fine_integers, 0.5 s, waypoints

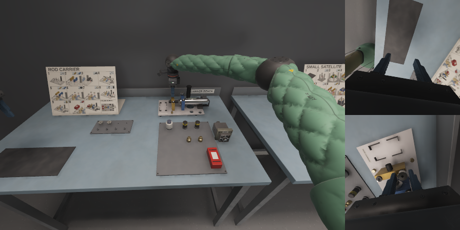R 952 0 91, 0 0 -100, 100 -1 0, 33. L 527 638 215, 0 0 -100, 100 6 0, 62. Base. Head 0 38. Camera 148 6 539, 79 0 -62, 0 -100 0
95167,26,9077,22246,22134,2,3281,52686,63782,21535,21542,22827,-46,6156,0,0,0,-26,6580

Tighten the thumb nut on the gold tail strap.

95138,45,9028,7302,30532,-5,3281,52706,63767,21523,21547,22830,-42,6156,3,-2,-1,-28,6579
